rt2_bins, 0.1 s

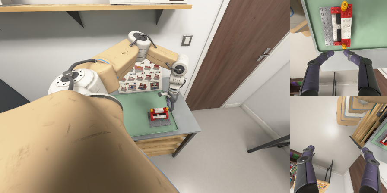R 283 -200 456, 0 0 -100, 0 100 0, 126, tips 0 -74 146, 0 74 147. L 410 324 135, 1 0 -100, 44 90 0, 24, tips 0 22 147, 0 -19 147. Base. Head 58 46. Camera 60 69 652, 37 59 -72, 84 -54 0

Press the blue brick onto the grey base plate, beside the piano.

0 128 128 128 128 128 128 0 128 128 128 128 128 128 128 128 128 128 128 128 208 128 128 128 128 128 128 128 128 128 128 128
